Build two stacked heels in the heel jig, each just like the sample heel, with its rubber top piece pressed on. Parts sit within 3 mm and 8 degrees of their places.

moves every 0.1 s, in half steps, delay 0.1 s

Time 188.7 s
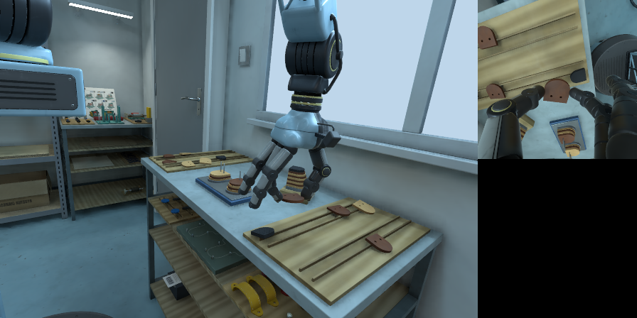C514 R531547379499600503403500474046t500464676i530598675m500533678r470602673e480390322

R455488566504532501500r500499500
R457488567504532501500r500499500
R457488565506532502500r500498501
R455486564506532502500
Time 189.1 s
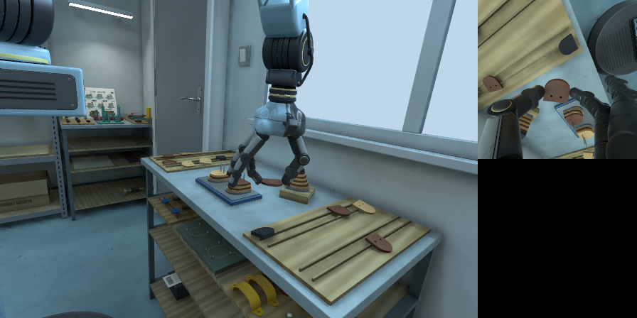C514 R521544394500600506400500498046t500464676i530595676m500533678r470598675e479382335

R457488565504532501500r500497501
R460492568504532501500
R463494567504532501500
R464496563504532499500
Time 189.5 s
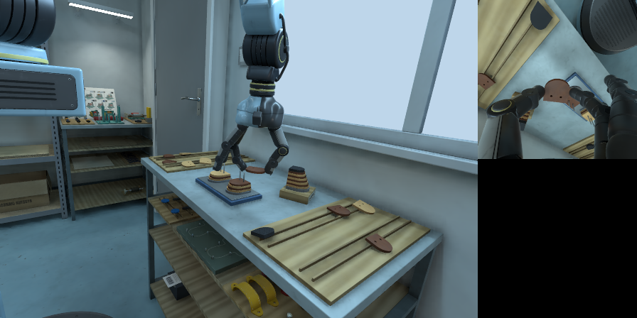C514 R512542409501600509403499523046t500464676i530595677m500533678r470595676e477376350

R464496563504530499500
R464498563502530499500e484482574
R464498563502530499500e485486569
R462498564504530499500e486490565
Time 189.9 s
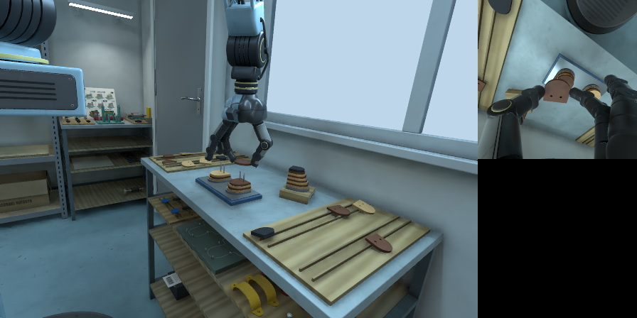C514 R504541423505599511411499546046t500464676i530595677m500533678r470595676e474371367

R461500566502530499500e486492565
R459506567502526499500e488498567
R456508569502522499500e490502568
R454508570502518499500e490504566
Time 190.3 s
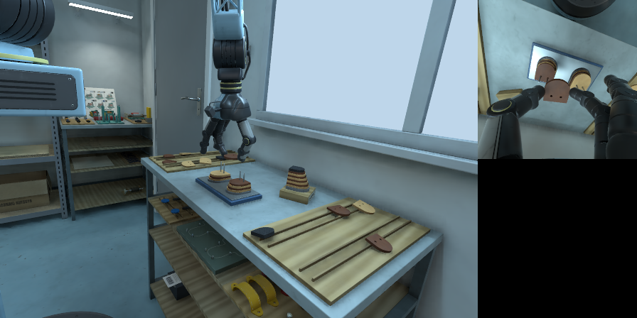C514 R496542437508599512424499564046t500464676i530595677m500533678r470595676e471369382

R458514561502512501500e493508564
R469526543500508500500e495512565
R485528525500506500500
R495522511
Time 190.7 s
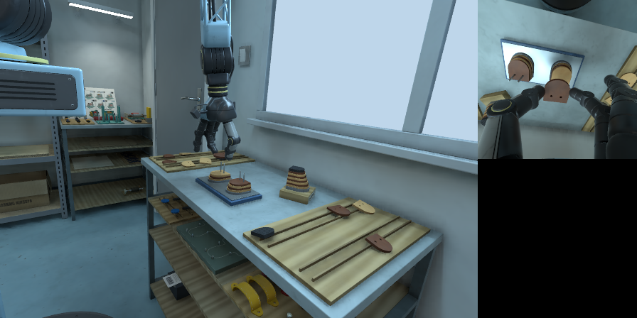C514 R487545450510599511431499572046t500464676i530595677m500533678r470595676e469371397

R498512501
R498504499
R500500500
hold
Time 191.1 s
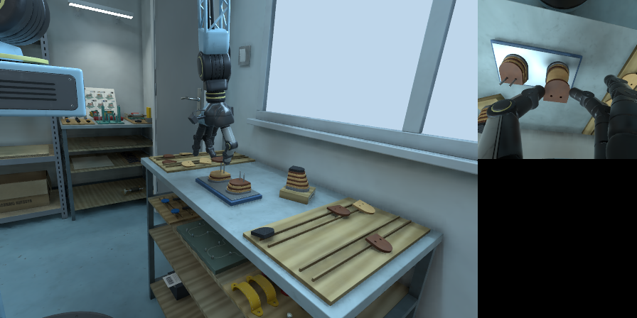C514 R486549451510599511432498573046t500464676i530595677m500533678r470595676e469373402

hold
R500502500
R500504500501500498500
R498506499501502498500
R498506501501502498500
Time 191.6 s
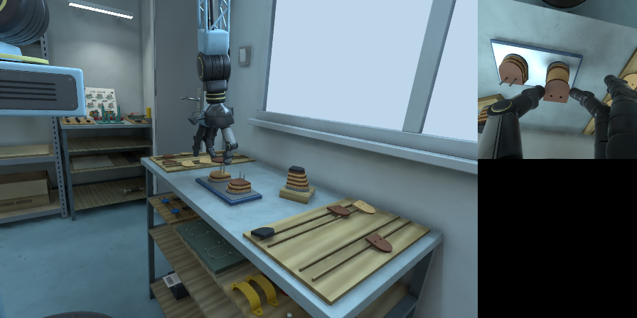C514 R487549451511599512432499573046t500464676i530595677m500533678r470595676e468373403

R500506500
hold
R500502500
R500502500
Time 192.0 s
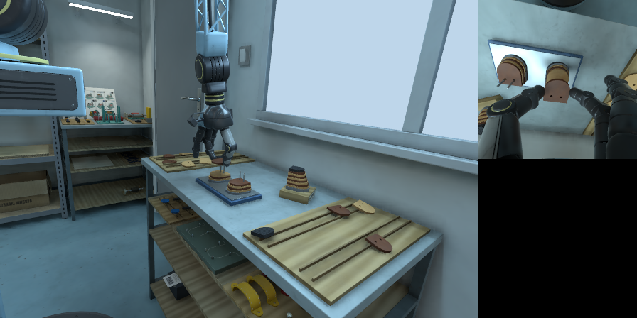C514 R486550452511599512432499574046t500464676i530595677m500533678r470595676e466373407

R499504502
hold
R500504500
R500504500
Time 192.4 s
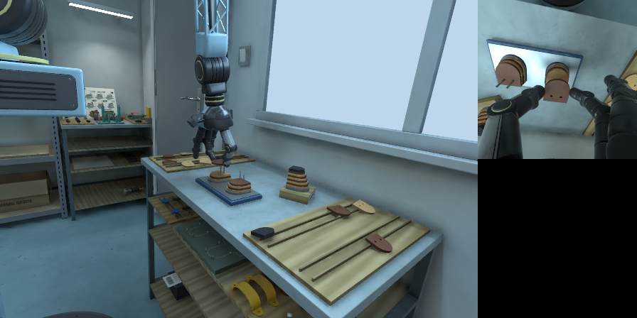C514 R486551452511599512432499574046t500464676i530595677m500533678r470595676e466373408

R501506502
R502508501
R501510498
R499510498
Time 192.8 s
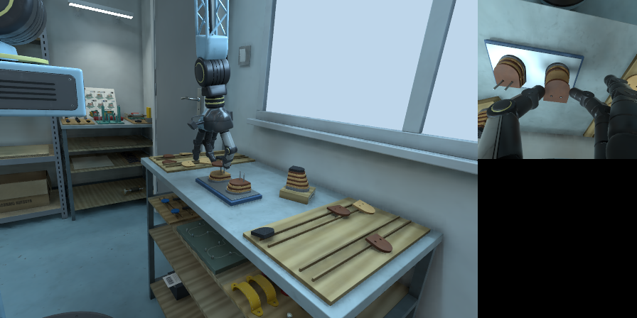C514 R487553452511599512432499574046t500464676i530595677m500533678r470595676e466374410

R498510499
R502510501
R502512501e509510505
R500512500e512510503
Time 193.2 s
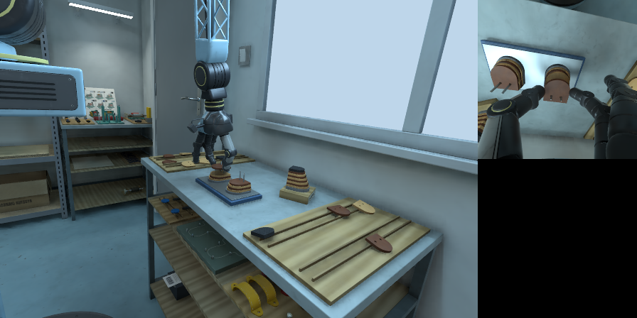C514 R487555452511599512432499574046t500464676i530595677m500533678r470595676e467376412

R499510502
R501508502
R502508501
R500508500
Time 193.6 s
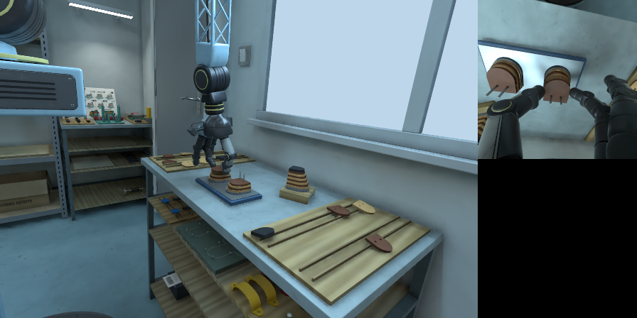C514 R487557452511599512432499574046t500464676i530595677m500533678r470595676e470378413

R500506500
R502506499
R501504498
hold
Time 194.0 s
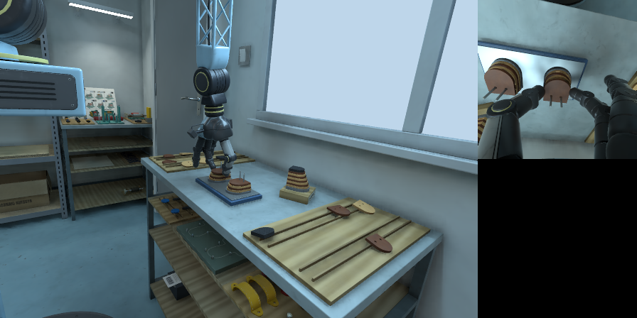C514 R487559452511599512432499574046t500464676i530595677m500533678r470595676e472380412

R498502499
hold
R500502500
hold
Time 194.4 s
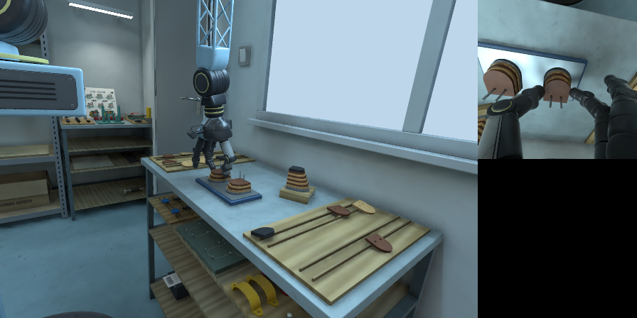C514 R486559452511599512432499574046t500464676i530595677m500533678r470595676e473380411

hold
Rt500505499m500493499
Rt500502500m500498500
Rt500499500m500501500
hold
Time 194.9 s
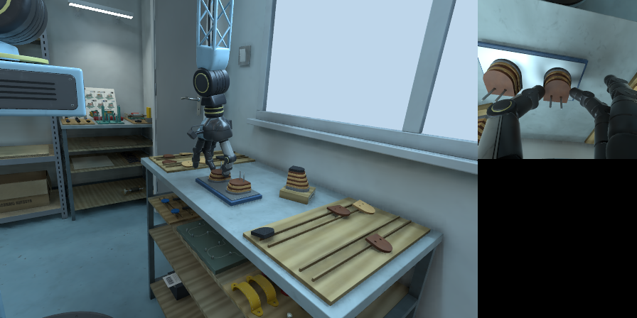C514 R486559452511599512432499574048t500464676i530595677m500535678r470595676e474380411

Rt500499500
Rt500499500m500501500
Rt500496500m500503500
Rt500493500i500510495m500506500r500510495
Rt500494500i500517491m500505500r500517491
Rt500497500i500519489m500503500r500517490
Ri500516489r500516489
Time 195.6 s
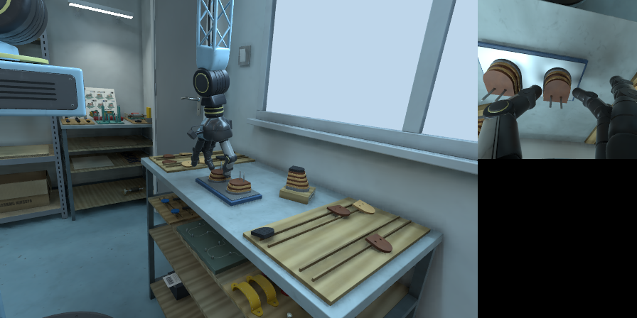C514 R486559452511599512432499574059t500458676i530607671m500540678r470606670e474380411

Ri500512491r500514489
Ri500510492r500511492
Ri500507494r500507495
hold
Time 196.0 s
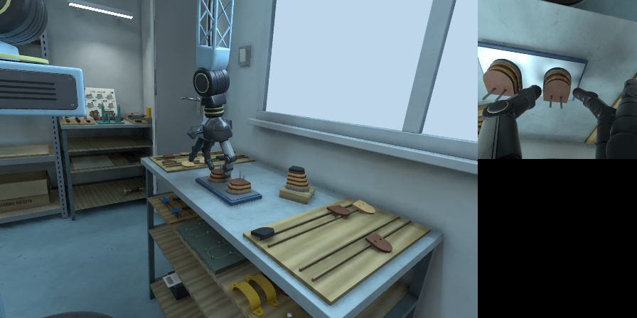C514 R486559452511599512432499574060t500458676i530622659m500540678r470623658e474380411

R500498500r500501499
R501490498i500502498
R499480498i500503497
R496472501
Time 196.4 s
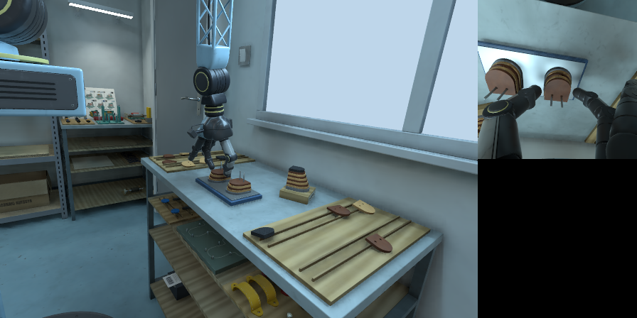C514 R487558451511599512432499574060t500458676i530622659m500540678r470623658e473379411

R498468501498498499500r500502498e456470511
R497466503498496499500e478474482
R495466511499490502500e509486451
R494468523499482502500e527494439
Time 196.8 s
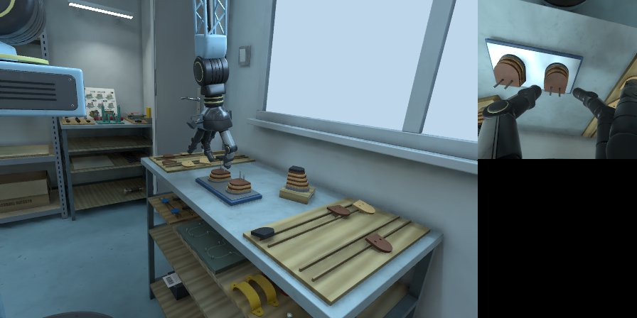C514 R486551452511599511431500572060t500458676i530622659m500540678r470623659e465373411

R488476536497476503500r500503497
R485482546495470503500
R484486550497466503500
R483488553497466503500
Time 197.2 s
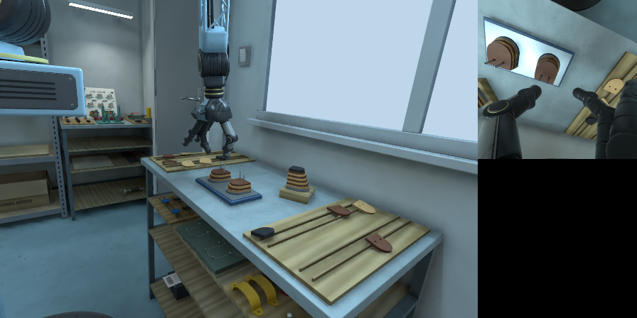C514 R483546461508599511418500557060t500458676i530622659m500540678r470622659e471374400

R485492554497466503500
R485494554497466503500
R485498556497466503500
R482500557495466503500
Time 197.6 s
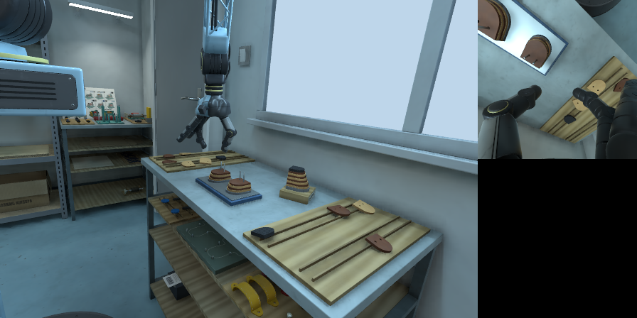C514 R479544472503600509406499533060t500458676i530622659m500540678r470622659e479380398

R483504560496468501500
R483506560496468501500
R483508560496466501500e527546530
R484508558496466501500
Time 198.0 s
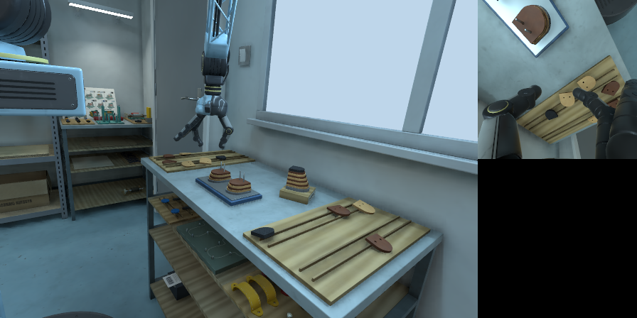C514 R476545485499600505400499508060t500458676i530622659m500540678r470622659e484388404

R483510562496468501500
R481512569496468501500
R481522569496470499500
R482534564496474499500
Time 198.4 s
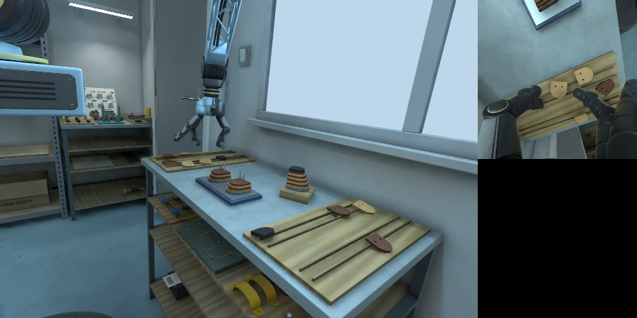C514 R472547500498600501402498483060t500458676i530622659m500540678r470622659e489399413

R487544546498482499500
R493552527501490498500e509546536
R497546510e508536523
R498534501e503520513
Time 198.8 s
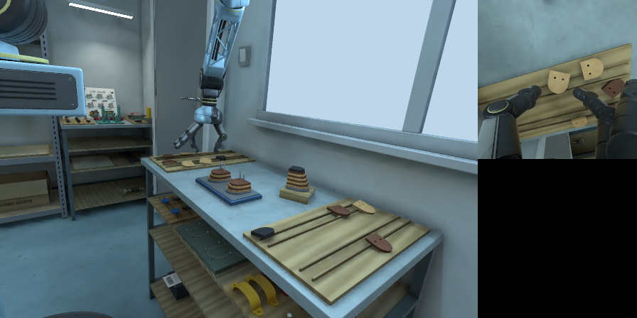C514 R469557508498600499404498471060t500458676i530622659m500540678r470622659e490410424

R498518499502500501500e500508506
R500506500
hold
hold
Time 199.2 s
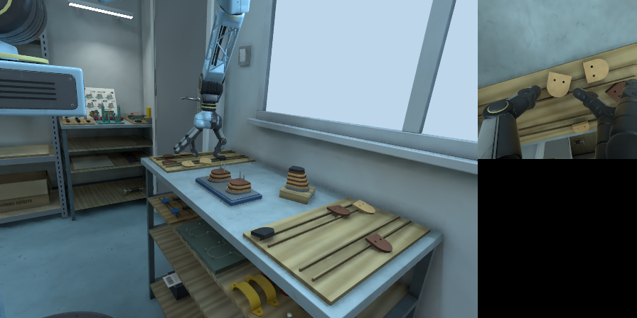C514 R469561508498600500404498471060t500458676i530622659m500540678r470622659e491413426

Rt500501500i500502498r500502498
R500502500m500499500
R498506499t500504499i500502498m500495499r500501499
R498510501t500502500i500503497m500499500r500503497
R498512501m500499500
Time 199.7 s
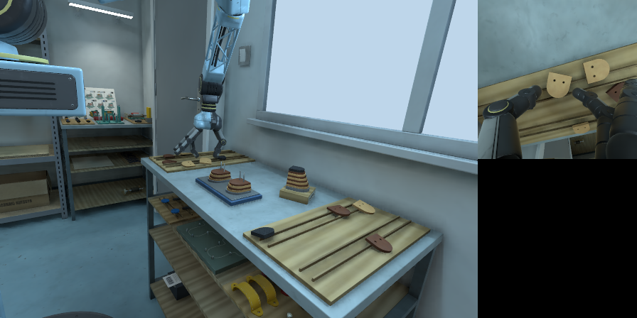C514 R469562509498600500404498471056t500459676i530621660m500538678r470621660e491414426

R498510501499502502500t500504500i500502498m500495500r500502498
R498508501t500501500i500504497m500499500r500504497
R500504500t500504499i500502498m500494499r500502498
Rt500499500i500504496m500501500r500504496
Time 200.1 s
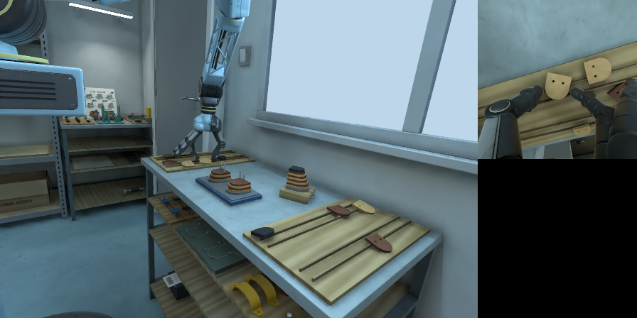C514 R468564509497600499404497472051t500461676i530622660m500536678r470622660e491415427

Rt500499500
Rm500503501
hold
R500502500
R500504500
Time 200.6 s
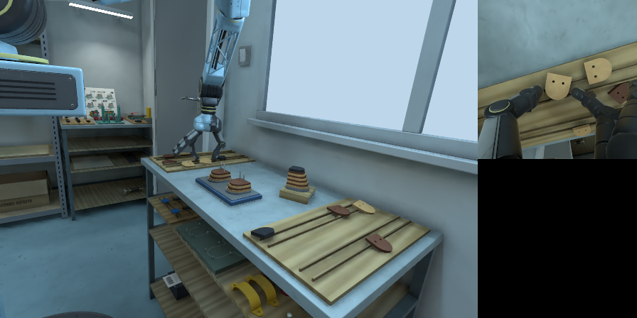C514 R468564509497600499404497472052t500461676i530624657m500537678r470625657e491415427

R500506500
R500506500
R500506500
R498506501
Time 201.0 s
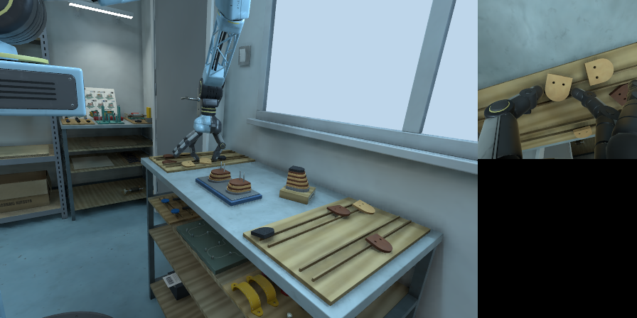C514 R469565509497600499404497472053t500461676i530625657m500537678r470625657e491416428

R498506501
R498504499
R500502500
hold
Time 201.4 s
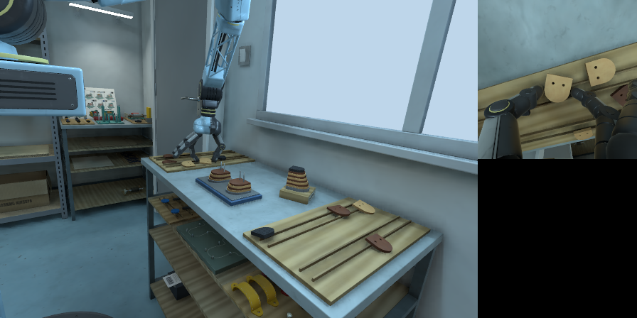C514 R468566509497600499404497472053t500461676i530625657m500537678r470625657e491417429

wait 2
Rt500503501m500496500
Rt500504500m500495500
Rt500505500m500495500
Rt500505500m500495500
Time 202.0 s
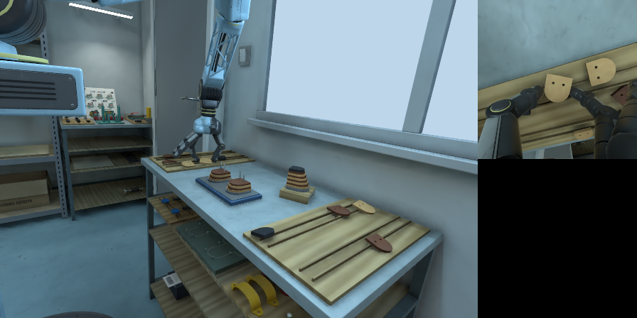C514 R468566509498600499404497472048t500463676i530625657m500533678r470625657e491417429

Rt500501500m500499500
Rt500503499i500498502m500494498r500498502
Rt500506498i500493506m500490497r500493506
Rt500507498i500493506m500489497r500493506
Rt500508499i500492506r500492506
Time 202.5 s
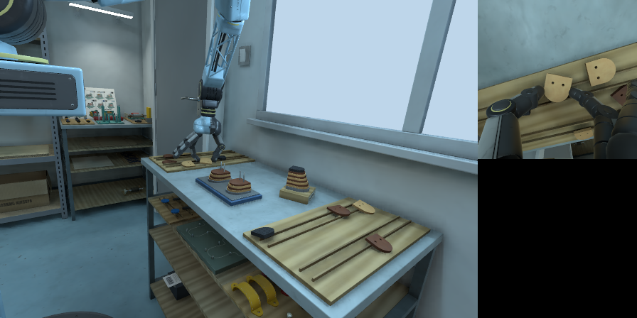C514 R468566509498600499404497472045t500464676i530623659m500531678r470623659e491417429

Ri500492506r500492506
Ri500492506r500492506
Ri500492505r500492505
Rt500507498i500492505r500492505
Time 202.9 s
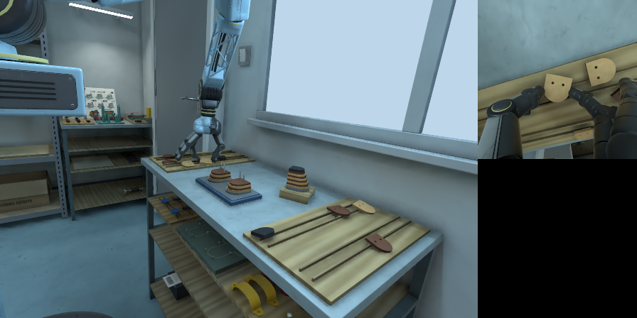C514 R468566509498600499404497472044t500464676i530613666m500531678r470613666e491417429

R498498499i500492505r500492505
R499490498i500492505r500492505
R501476496500504500500i500492505r500492505
R504462495500508500500
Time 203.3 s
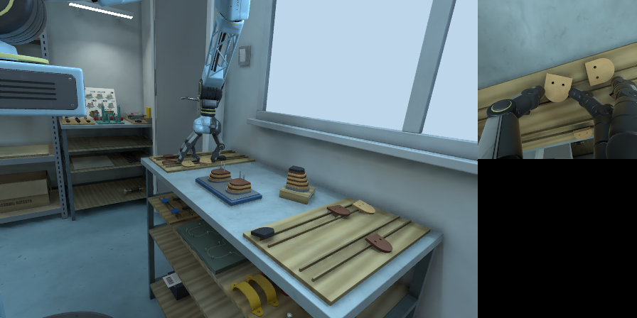C514 R468566509497600499404497472044t500464676i530603672m500531678r470603672e491416428

R505458491498516499500
R507464483498528499500
R508472477498534499500e493470479
R508476477498536499500
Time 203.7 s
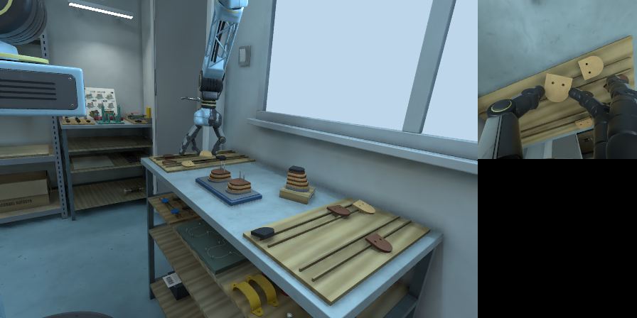C514 R469558507498600499401498484044t500464676i530598676m500531678r470598676e489409425

R508476479498536499500
R506476477498536499500
R505476474496536501500
R507476475496536501500
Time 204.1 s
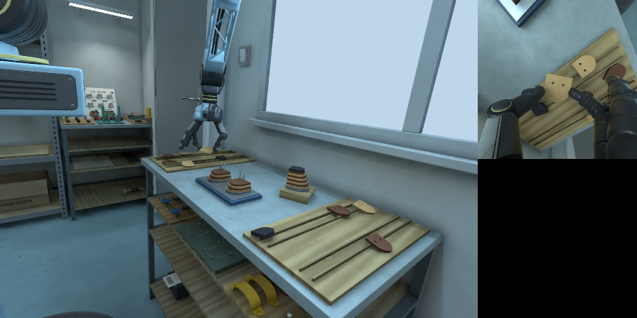C514 R471552502498600499401498512044t500464676i530598676m500531678r470598676e486402421

R507478475498536499500
R509480475498536499500
R511484474498536501500
R509490474498538501500
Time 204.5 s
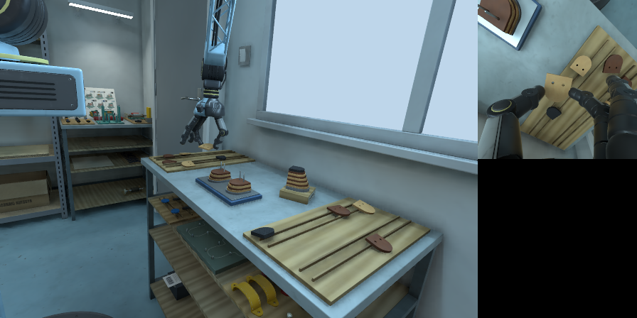C514 R472547496498600498408499539044t500464676i530598676m500531678r470598676e483395418

R507494473498538501500e494484486
R506494477498536501500e495486486
R508496477498536501500e495486488
R508496477498536501500
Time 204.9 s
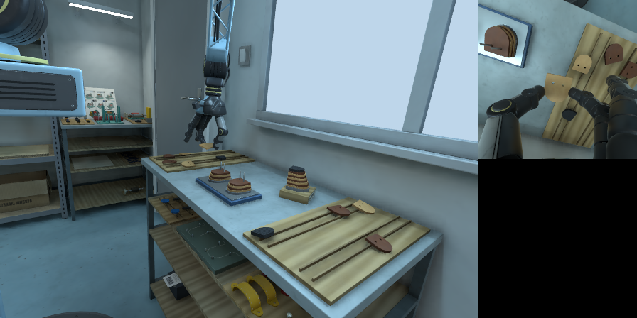C514 R474546491496600497423499564044t500464676i530598676m500531678r470598676e481391415

R509494475498536501500
R511494476498536501500
R511496476499536502500
R508496477499536502500
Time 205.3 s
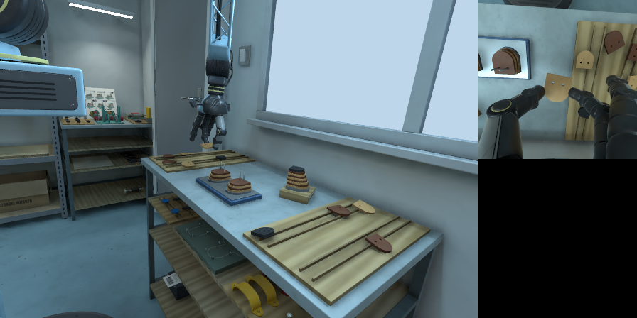C514 R476545485494600497444499583044t500464676i530598676m500531678r470598676e479387413

R508494477498536501500
R509494475498536501500
R509492475498536501500
R509492474498536501500
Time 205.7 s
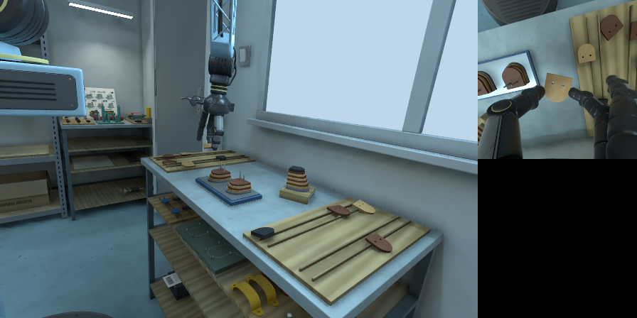C514 R478544480492600498469500595044t500464676i530598676m500531678r470598676e477384411

R507494475498536501500
R506494477499536502500
R508494477499538502500
R508494477498538501500
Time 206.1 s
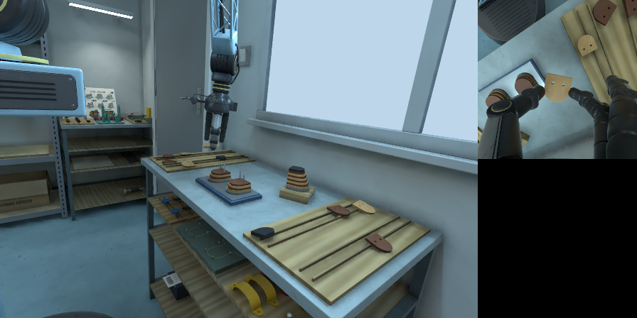C514 R480542475491600499497501600044t500464676i530598676m500531678r470598676e474380408

R509496475498536501500e494488486
R509496475498536501500e496488484
R509496474499536502500
R509496475499536502500
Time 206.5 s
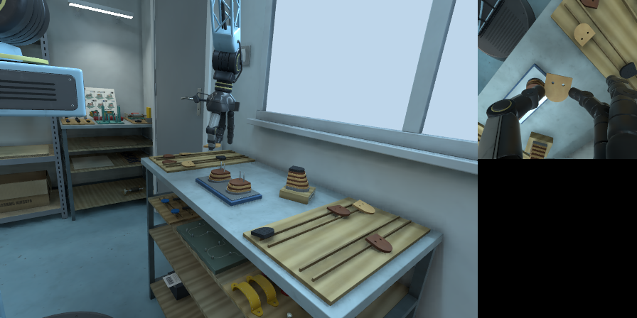C514 R481541470490599500526502597044t500464676i530598676m500531678r470598676e473377406

R508498477499536502500
R508498479501536502500
R510500480502536501500
R513500477502536501500
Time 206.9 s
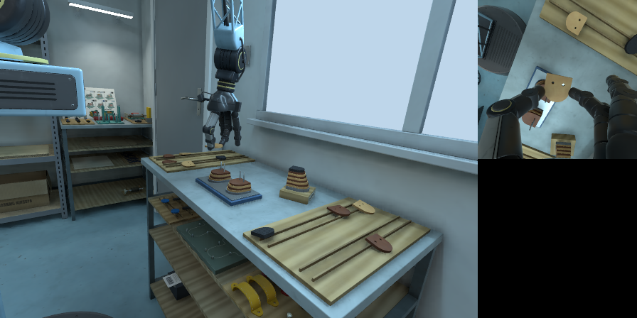C514 R483541465489599504551502586043t500464676i530598676m500531678r470598676e471375403

R512498478501538502500
R513498475501538502500
R511498474502536501500
R509498475501536502500
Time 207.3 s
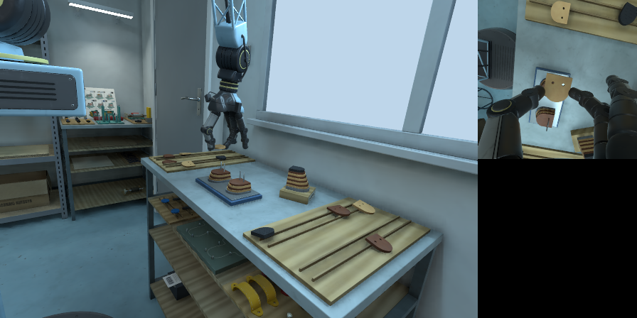C514 R486540460490599508574502568043t500464676i530598676m500531678r470598676e469372400

R511498476499536502500
R511498474499536502500
R509498475502536501500
R511500476502536501500
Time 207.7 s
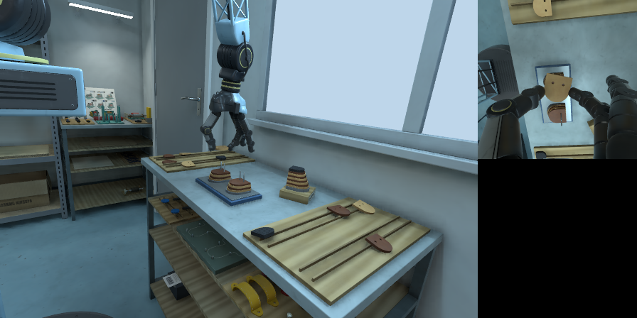C514 R488540455491599511589503545043t500464676i530598676m500531678r470598676e468370398

R511500476501536502500
R510500478501536502500
R510500478502538501500
R508500477500538500500
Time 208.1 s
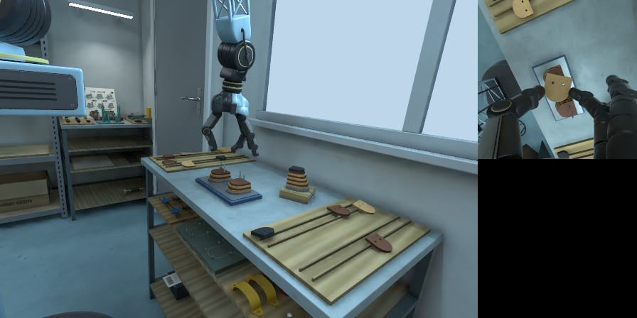C514 R491540450493599515598504518043t500465676i530598676m500531678r470598676e467369396

R509500475499536502500
R511500476501536502500
R511502474502536501500
R512504472502536501500
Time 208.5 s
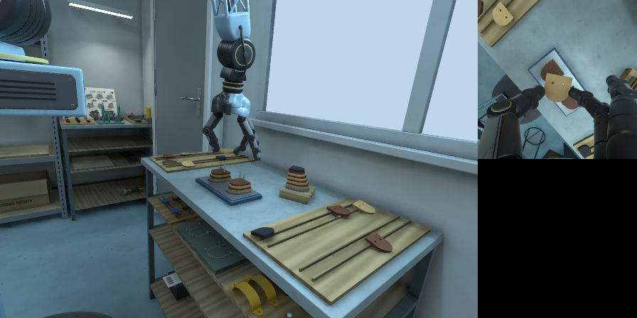C514 R493540445497599517599505489043t500465676i530598676m500531678r470598676e465367394

R514504471502536501500
R519506468502536501500
R519506468501536498500
R519506468501536498500
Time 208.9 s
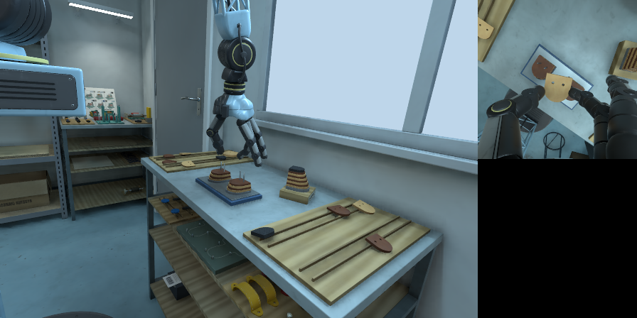C514 R496541438501598519592506462043t500465676i530598676m500531678r470598676e465367392

R519506470502536499500
R519508468502536501500
R516514473500532500500
R509526482500522500500
